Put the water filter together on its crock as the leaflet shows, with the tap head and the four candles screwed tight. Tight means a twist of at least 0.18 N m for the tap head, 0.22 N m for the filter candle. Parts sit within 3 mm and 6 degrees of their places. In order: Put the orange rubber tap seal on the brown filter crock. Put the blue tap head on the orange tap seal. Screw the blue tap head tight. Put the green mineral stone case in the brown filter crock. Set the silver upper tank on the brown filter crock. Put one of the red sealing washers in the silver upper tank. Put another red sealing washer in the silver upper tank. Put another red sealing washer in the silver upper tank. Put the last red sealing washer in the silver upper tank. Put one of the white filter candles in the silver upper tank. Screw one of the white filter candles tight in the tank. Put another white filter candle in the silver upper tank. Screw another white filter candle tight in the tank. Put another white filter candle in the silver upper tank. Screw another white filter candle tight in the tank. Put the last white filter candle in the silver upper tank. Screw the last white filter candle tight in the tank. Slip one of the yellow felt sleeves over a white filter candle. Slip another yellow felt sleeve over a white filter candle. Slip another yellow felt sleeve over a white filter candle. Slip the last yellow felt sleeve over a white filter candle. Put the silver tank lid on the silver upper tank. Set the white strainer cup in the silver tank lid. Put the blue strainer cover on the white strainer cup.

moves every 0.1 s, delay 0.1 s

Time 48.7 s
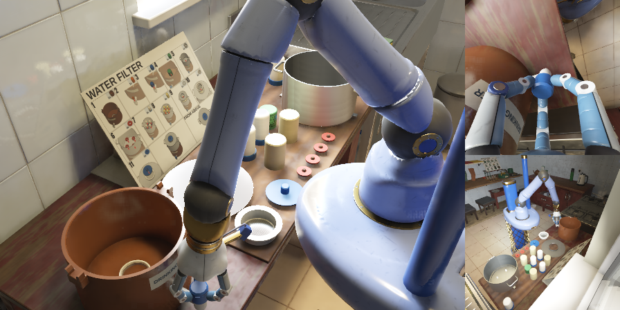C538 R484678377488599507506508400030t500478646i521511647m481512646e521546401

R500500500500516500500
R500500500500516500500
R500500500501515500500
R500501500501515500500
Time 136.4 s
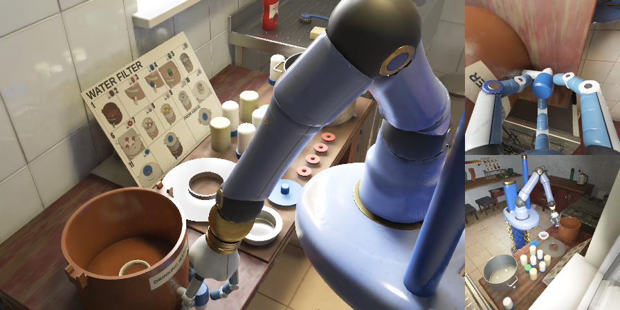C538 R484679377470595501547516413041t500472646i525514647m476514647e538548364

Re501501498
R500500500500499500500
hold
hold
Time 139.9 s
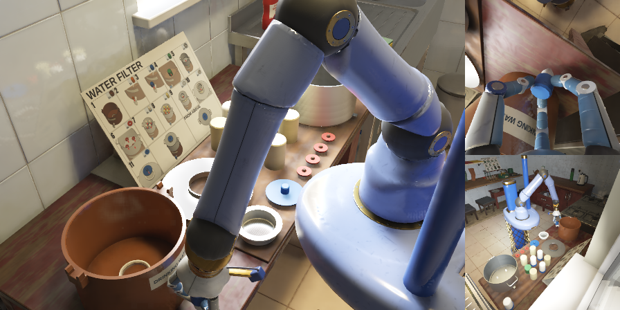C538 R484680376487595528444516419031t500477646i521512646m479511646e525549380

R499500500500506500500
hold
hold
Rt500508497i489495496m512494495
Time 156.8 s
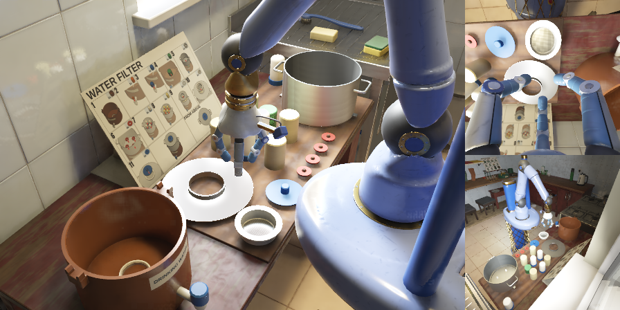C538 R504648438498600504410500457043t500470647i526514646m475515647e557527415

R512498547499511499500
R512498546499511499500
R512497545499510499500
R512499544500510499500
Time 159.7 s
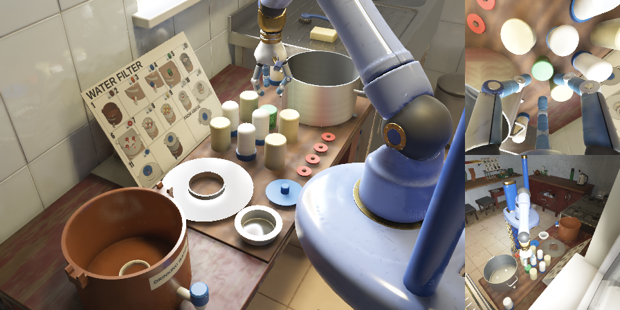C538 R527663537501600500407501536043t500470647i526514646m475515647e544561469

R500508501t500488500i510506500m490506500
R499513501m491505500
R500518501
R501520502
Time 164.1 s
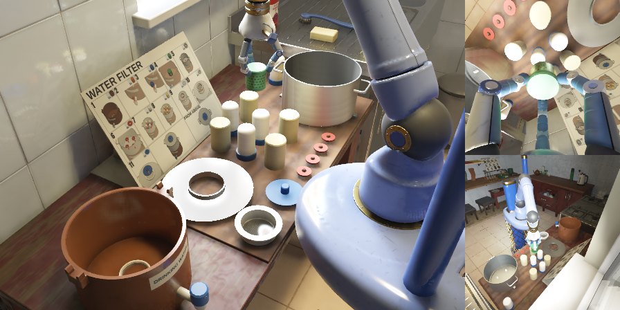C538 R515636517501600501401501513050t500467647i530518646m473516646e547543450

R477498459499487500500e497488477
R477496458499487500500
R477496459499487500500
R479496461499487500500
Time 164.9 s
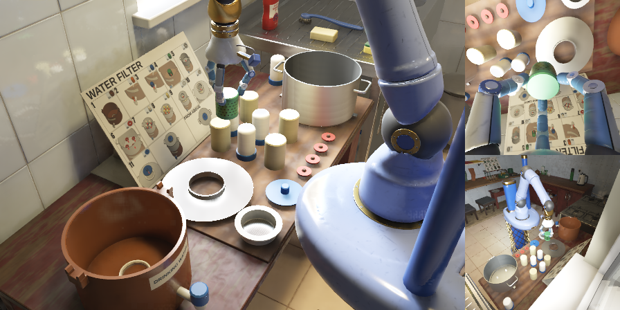C538 R496634480501600501403501474050t500467647i530518646m473516646e547533432

R478494460499487500500
R478495461499487500500
R477495461499487500500
R476496460500487500500
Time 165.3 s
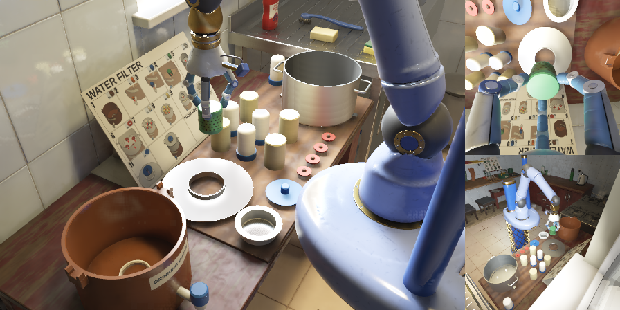C538 R487632463501600501410501456050t500467647i530518646m473516646e547532425

R476499459500487500500
R478501458499488500500
R477502459499488500500
R476503461500487500500
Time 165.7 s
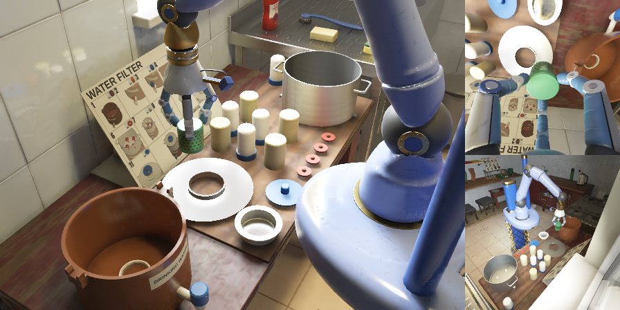C538 R477632444501600501421501439050t500467647i530518646m473516646e544532421

R476503461500487501500
R477502461499488501500
R476501460499488500500
R475501459499487500500
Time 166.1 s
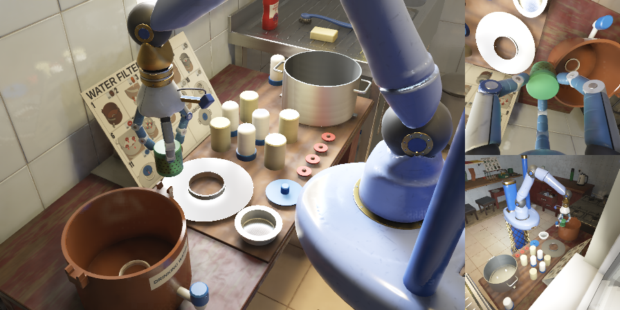C538 R466633427501600501434501425050t500467647i530518646m473516646e539534418

R475500460500487501500
R476499461500488501500e483510486
R476502461499488501500i484489494m516492494
R478508464499488500500
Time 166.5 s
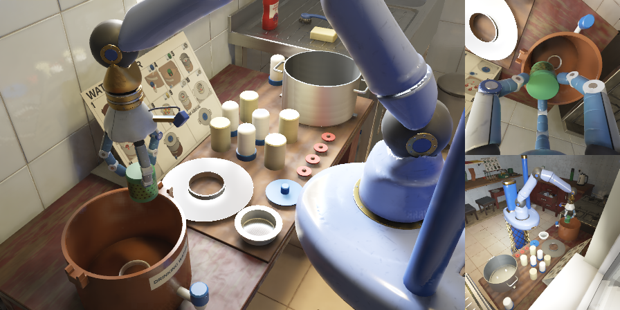C538 R455634409501600501449501414050t500467647i530518646m473516646e530539413

R482518474500491500500
R487528484500494501500
R493533492
R498533497
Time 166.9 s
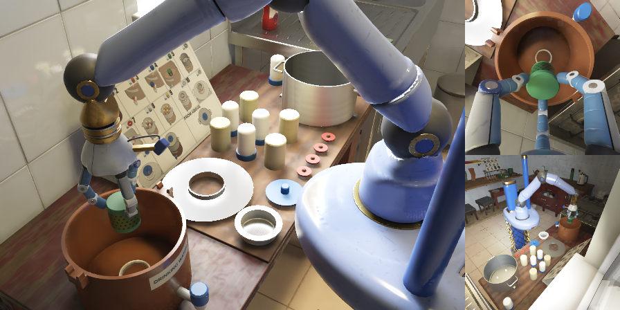C538 R448643399501600501460501408050t500467647i530517646m474516646e521546409

R501534499
R502534500
R501530501
R501526501
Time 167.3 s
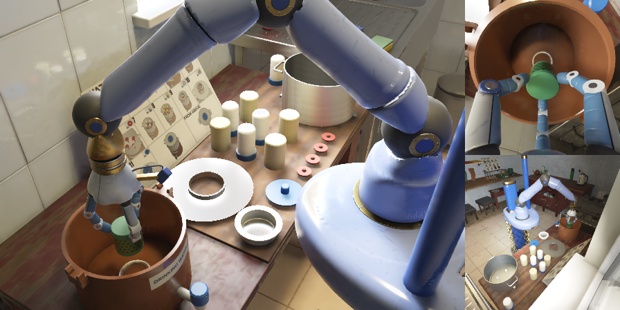C538 R448658398501600501460501408050t500467647i530517646m474516646e516551409

R500517501
R500509501
R501504501500499500500
hold
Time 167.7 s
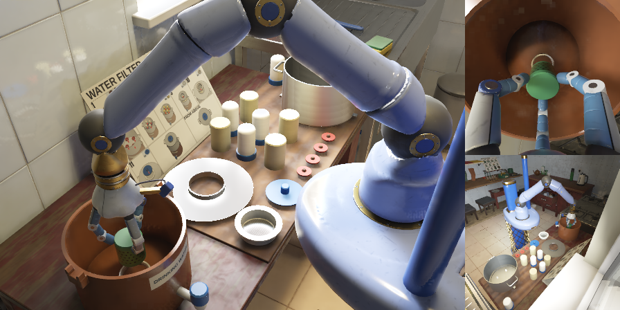C538 R448666399500600500460501408050t500467647i530517646m474516646e513555409

hold
hold
R500502500i483490494m515491494
R500505499
R499510499
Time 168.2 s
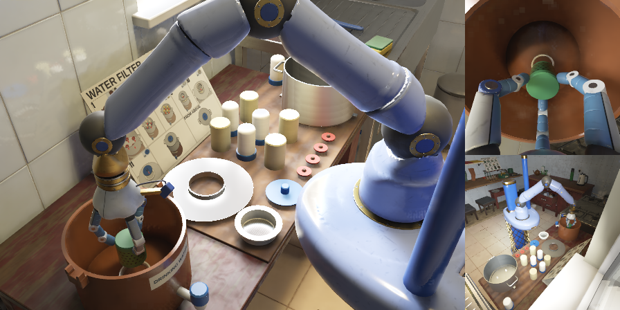C538 R448667399501600500461501408050t500467647i530517646m473516646e512556409

R498514499
R499516499
R500516500
R500515500
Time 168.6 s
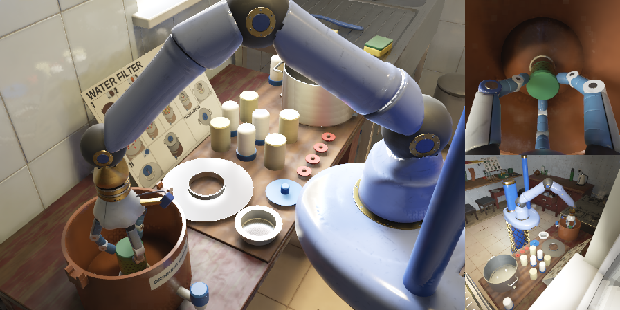C538 R448673398501600501461501408050t500467647i530517646m473516646e510559409

R499512500
R499509499
R500507500
R501506500
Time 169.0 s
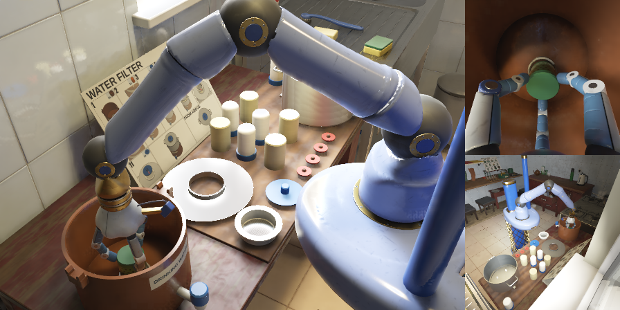C538 R447678398501600500461501408050t500467647i530517646m473516646e507562409

R501505500
R500503500
R500502500
hold
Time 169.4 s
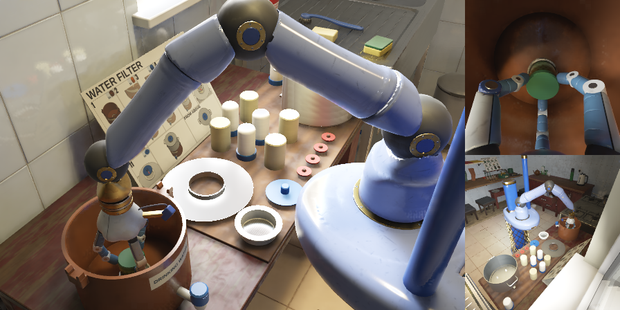C538 R447681399501600501461501408050t500467647i530517646m473516646e506564409

hold
hold
R500499499
R500500499
R500501499
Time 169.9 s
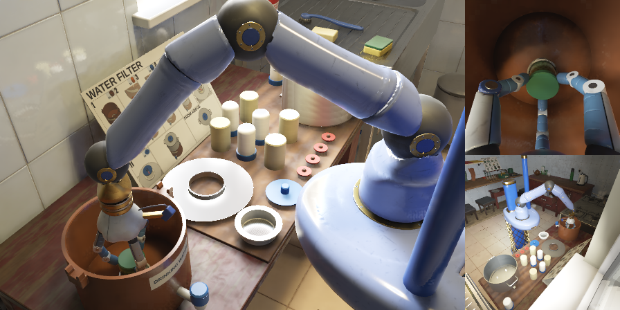C538 R447681398500600501461501408049t500467647i530517646m473516646e506564408

R500501499
R500501500
hold
hold
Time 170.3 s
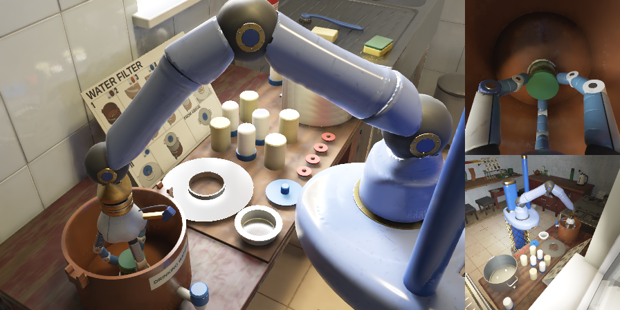C538 R447681398500600501461501408050t500467647i530517646m473516646e506564408

Rt501511497i487492496m511493496
R501501500t500504499i495497499m504498499
Rt500499500i501500500m499500500
Rt500499500i501501500m499501500
Rt500498500i502501500m499501500
Rt500498500i502501500m499501500
Rt500494500i505503500m494503500
Rt500489500i509505500m489506500
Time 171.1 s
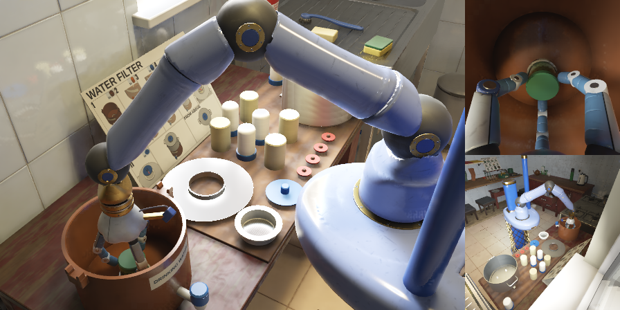C538 R448681398500600500461501408055t500464647i532519646m471517646e506564409

Rt500486500i513507500m486508500
Rt500484500i515509500m484509500
Rt500483500i516509500m484509500
Rt500482500i517509500m484509500
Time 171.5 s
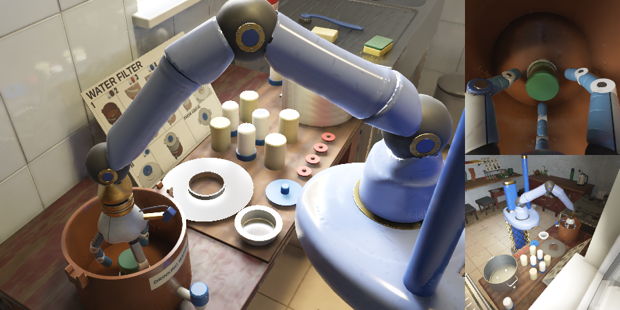C538 R448682398500600500461501408085t500449647i545526647m457525647e506564409

Rt500484500i516509500m484509500
Rt500485500i516509500m484509500
Rt500486500m487508500
hold
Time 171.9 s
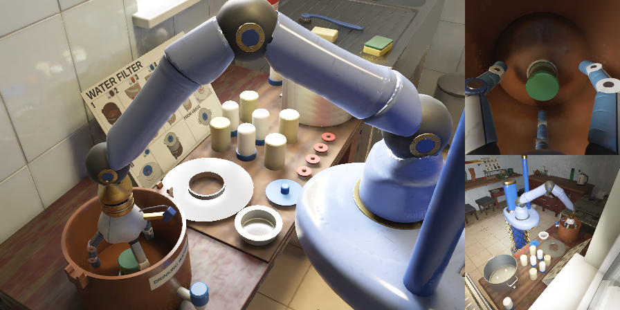C538 R448681398500600500461501408132t500427647i566538647m437537647e506564409

Ri501501500
hold
R500499500
R500497500
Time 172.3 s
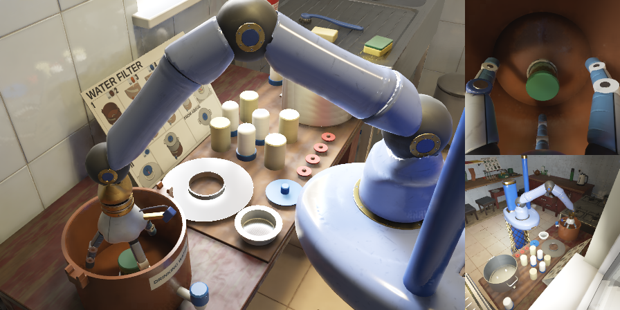C538 R448681398500600500461501408142t500418647i571541647m429541647e506564409

R500494500
R500489500
R501483500
R501476501
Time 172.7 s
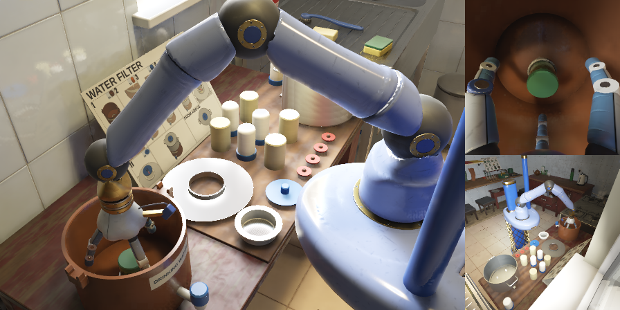C538 R447679398500600500461501408142t500418647i571541647m429541647e507563409

R500469501
R500463501
R500456501
R501451501500501500500
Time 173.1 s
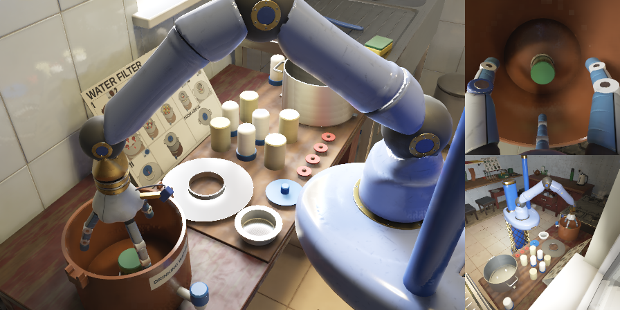C538 R448666399500600500461500408142t500418647i571541647m429541647e512556409

R504451502
R510459512500504499500e521480501
R516469524500507499500
R521482532500509499500
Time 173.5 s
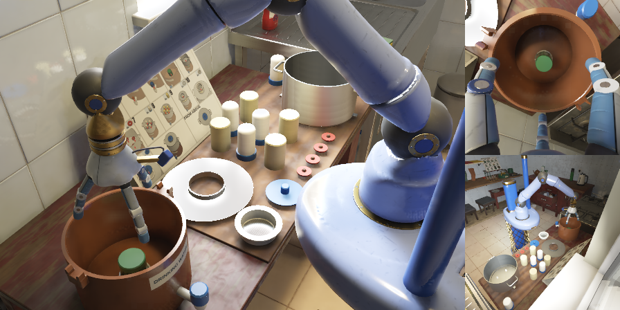C538 R450646401500600501458500409142t500418647i571541647m429541647e521546410

R525492536500511499500
R527496539500511500500
R527497541500511500500
R527496541500511499500
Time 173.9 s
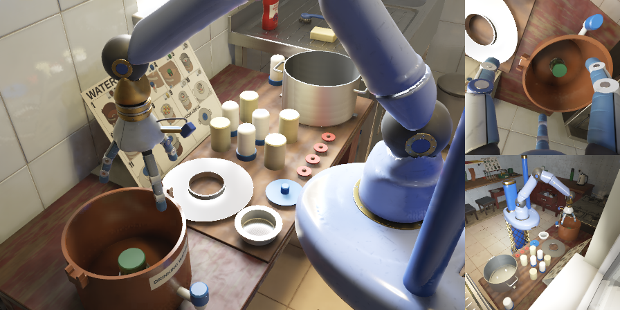C538 R460640416500600500445500417142t500418647i571541647m429541647e531539415

R526496540500511499500
R526497539501512499500
R527498539501512499500
R527499538500511499500
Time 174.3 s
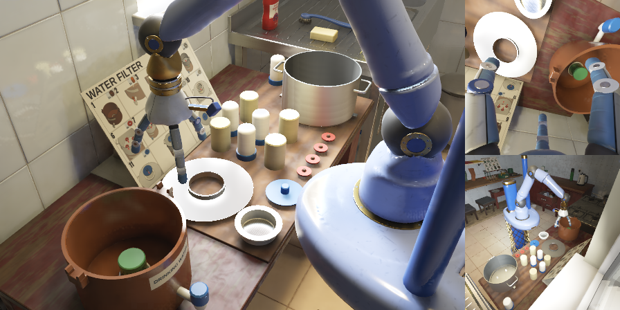C538 R472639434500600500431500428142t500418647i571541647m429541647e539534419

R527500538500511499500
R527499539500511500500
R528497540500511500500
R527497540501511500500
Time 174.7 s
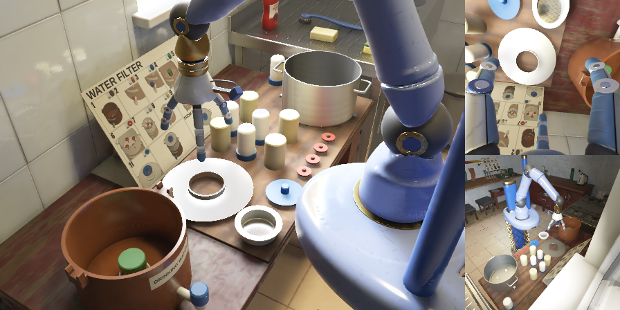C538 R483639451500600500420500441142t500418647i571541647m429541647e545532423

R526498539501511499500
R526498538500511499500
R528499537500511500500
R529499539501511500500
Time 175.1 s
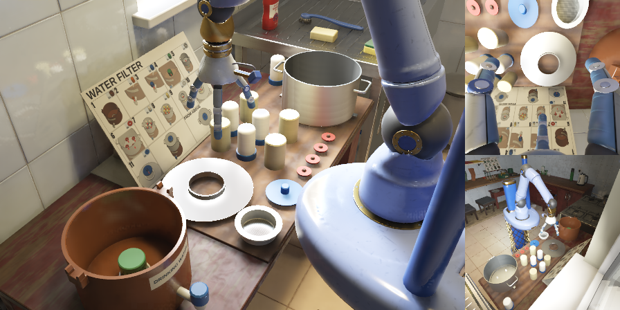C538 R495638468500600500411500455142t500418647i571541647m429541647e549532427

R529498540501511499500
R529498540500510499500
R529498539500510500500
R529499537501510500500e501504512
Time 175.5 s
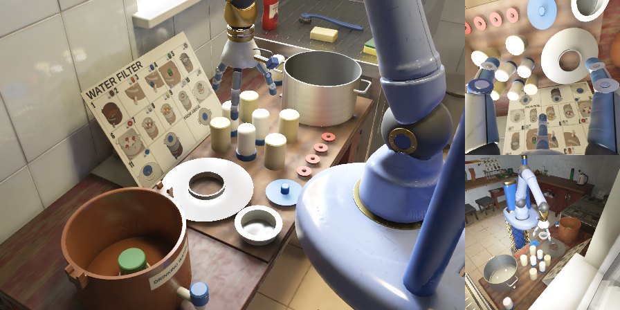C538 R507637486501600500405500470142t500418647i571541647m429541647e552532433

R529500535501510500500e499505513
R529501535501510500500
R531501536501510500500
R533501537500510499500
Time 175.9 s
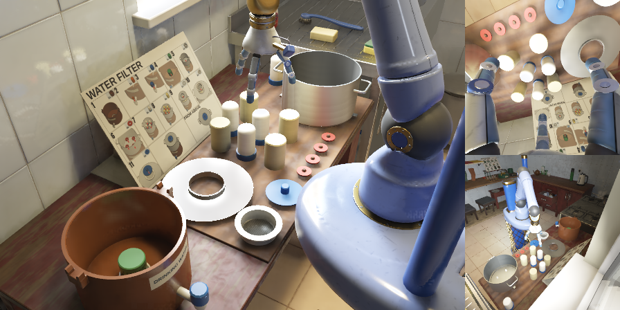C538 R520637502500600500401500485142t500418647i571541647m429541647e552535439

R532502535500510499500
R530501536501510500500
R530500537501510500500
R530501537501510500500
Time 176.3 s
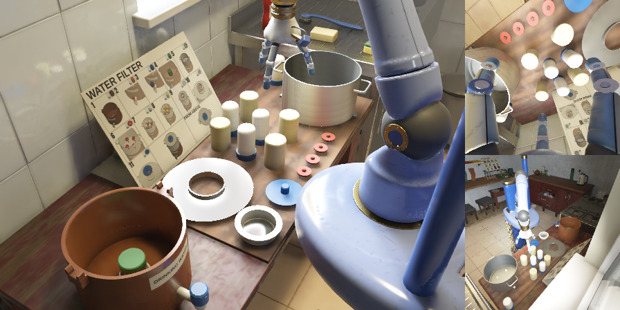C538 R534638518501600500400501500142t500418647i571541647m429541647e554539449

R529502538501510500500
R530502536501510500500
R532501536501510500500
R533500537501510500500
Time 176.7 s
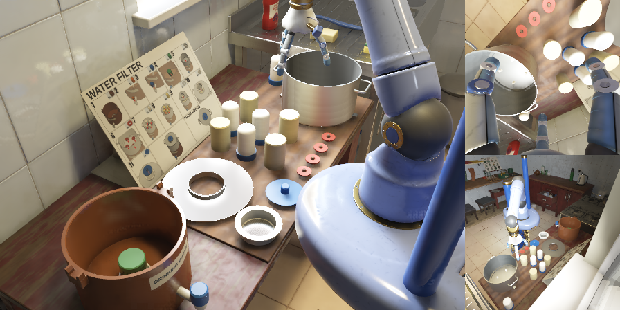C538 R547638534501600500401501515142t500418647i571541647m429541647e556546460

R532501537501510500500
R530502536501510500500
R528504534501509500500
R525513529501508500500
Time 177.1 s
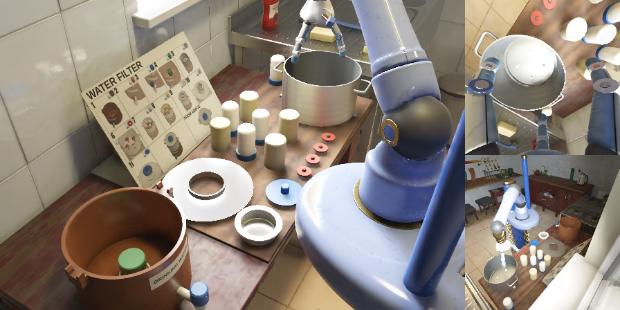C538 R560639550501600500405501530142t500418647i571541647m429541647e561557472

R520523522501506500500
R510531513501504500500
R502535505
R500536501
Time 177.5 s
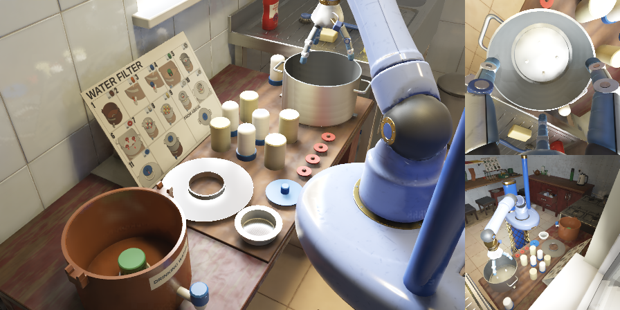C538 R569648560501600500408501539142t500418647i571541647m429541647e566569481

R500535500
R500533500
R500527500
R501519500
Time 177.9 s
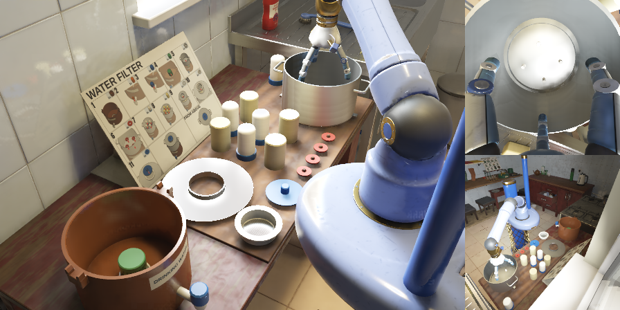C538 R568663561501600500408501539142t500418647i571541647m429541647e566575484

R501511500500500500500
R500506500
Re496502500
hold
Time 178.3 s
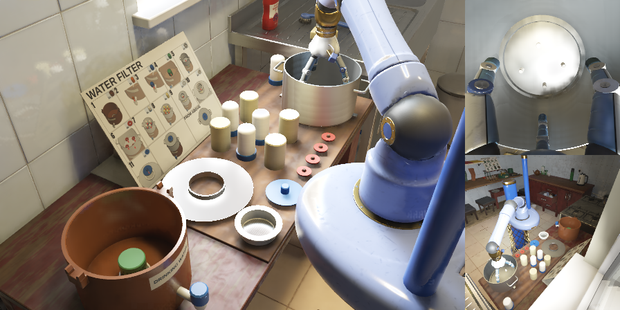C538 R569669561501600500408501539142t500418647i571541647m429541647e566578485

hold
hold
Rt500495497i504502497m496502497
Rt500486491i512507492m488507492
Rt500477484i520511486m480511486
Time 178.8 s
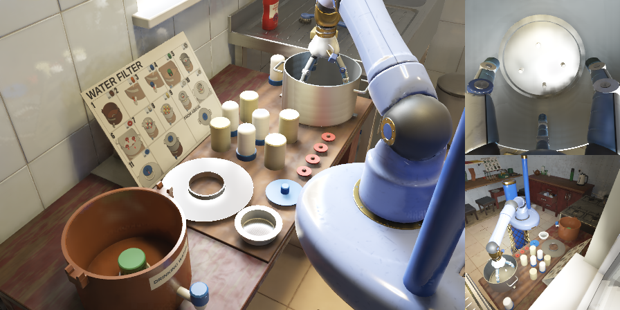C538 R569669561501600500408501539142t500417646i571541646m428542647e565578485

Rt500479484i520512485m480511485
Rt500486488i514508488m486508488
Rt500495494
Ri506503495
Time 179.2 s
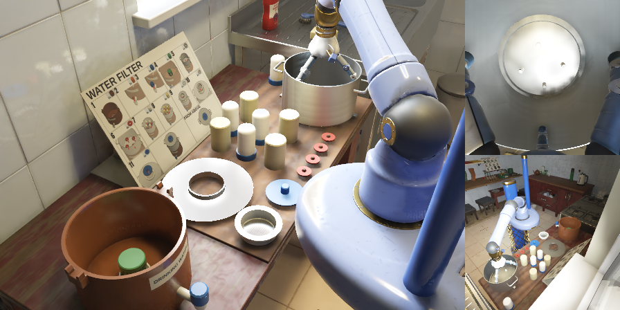C538 R569669561501600500408501539142t500392629i591552633m408553632e565578485

Rt500499499i506503494m496502496
R500499500i507504494
R500498500i508504493m495502495
R500497500i508505492m494503495
R500496500t500498499i509505491m493503494
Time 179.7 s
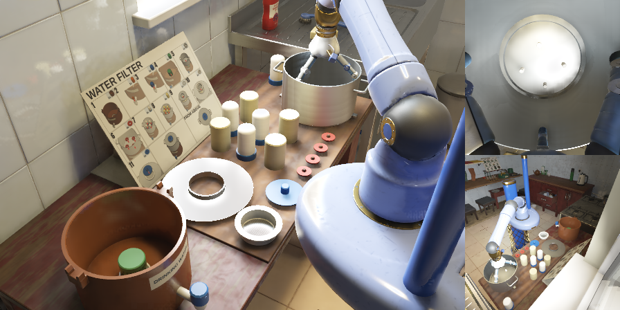C538 R569669561501600500408501539142t500393628i592553633m408554631e565578485

R500495501t500497498i509505490m493503493
R500493501t500496497i510505489m493503492
R500493501i510505489m492504491
R500493500t500495496m491505491
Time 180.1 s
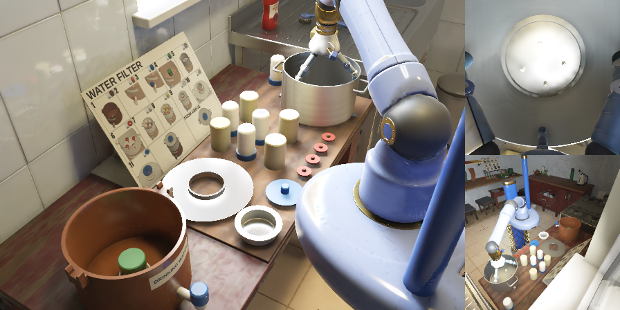C538 R569667561501600500408501539142t500394629i593554630m408553632e565578485

R500494500t500494495i510505490m490506490
R500495500t500493494
R500495499i510505489m489506488
Rt500491492i510505488
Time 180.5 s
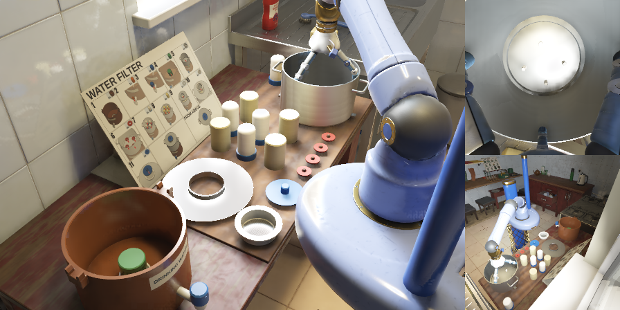C538 R569666561501600500408501539142t500395630i594555631m408553632e565577485

Rm488507486
Rt500490492i511505487
Rt500489491i511505486m487508484
Rt500496497i502500497m497502495
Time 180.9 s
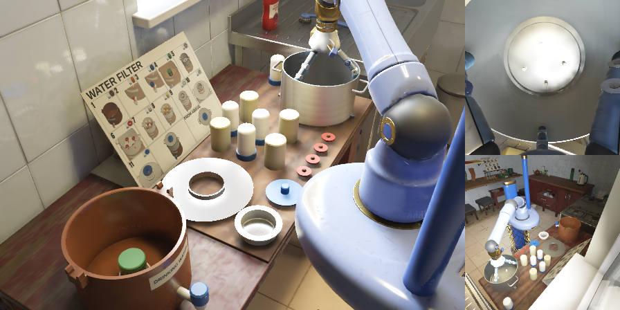C538 R569666561501600500408501539142t500395630i594555631m408552633e565577484

R501498500t500499500i500499500m499501498
Rt500506507i494496505m505498503
Rt500518514i486492510m513493509
Rt500522515i484491510m517490510
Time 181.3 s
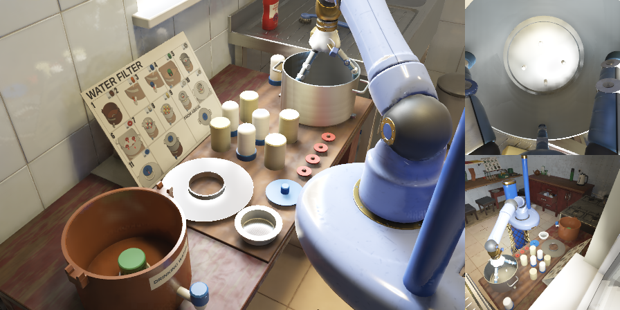C538 R569665561501600500408501539142t500397634i588550637m413550638e565577485

Rt500517510i488493507m513493507
Ri492496503
Rm502499500
hold
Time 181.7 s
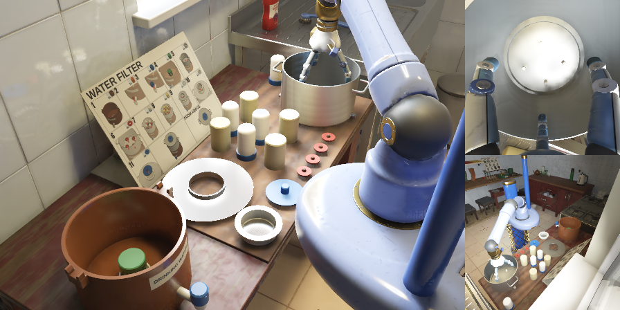C538 R569665561501600500408501539142t500418646i572541647m429541647e565577485

Rt500502500i498499500m501499500
R500497500500501500500t500507500i494496500m506497500
R500494500500502500500t500511500i490494500m510494500
R499489500500505500500t500511500i491495500m509495500
R499483500500507500500t500509499i491495499m509495499
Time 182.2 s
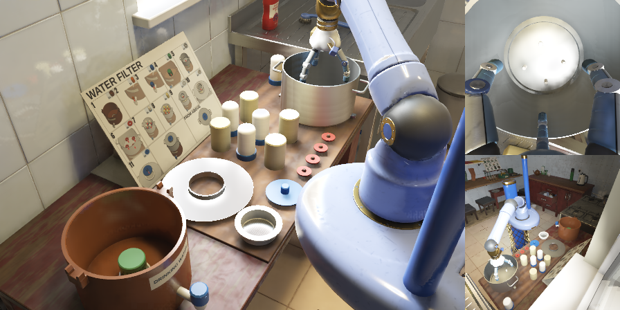C538 R569664561501600500409501541133t500425647i565537647m435537647e565576484

R500477500500509500500t500506500i491495500m509495500
R501474500500511500500t500505500i491495500m509495500
R501476496500513500500t500505500i490494500m510494500
R500479492500515500500t500507500i491494500m510494500
